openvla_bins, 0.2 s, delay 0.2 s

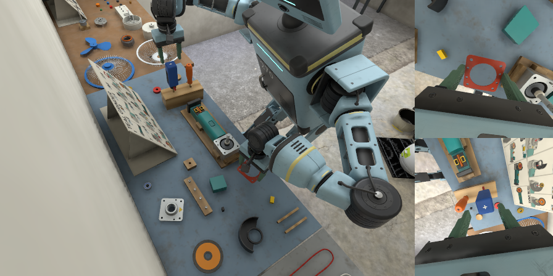R -149 -326 985, -2 59 81, -91 33 -27, 62. L 160 116 891, -3 59 81, -68 -61 42, 82. Base. Camera 861, 3 -59 -81

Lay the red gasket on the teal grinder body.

128 128 128 128 128 128 143 120 118 121 129 111 105 183 128 128 128
